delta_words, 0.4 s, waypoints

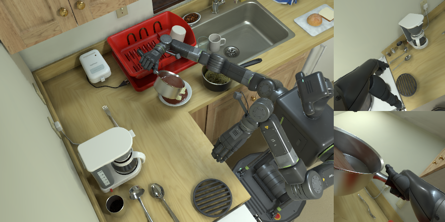R -191 1311 1045, -56 54 -63, -12 -80 -59, 0, tips 64 95 80, 22 30 65, 5 34 68, -11 35 64, -28 39 63. L 165 1110 520, 0 100 0, 86 0 50, 96, tips 15 12 123, 21 -106 124, 4 -106 125, -13 -107 122, -28 -104 102. Camera 1485, -5 85 53, 100 6 0

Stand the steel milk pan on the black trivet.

R left 1 up 3 away 3 tipnear 1 tipright 1t500500500i500504499m500503495r500501497l500500499 L right 0
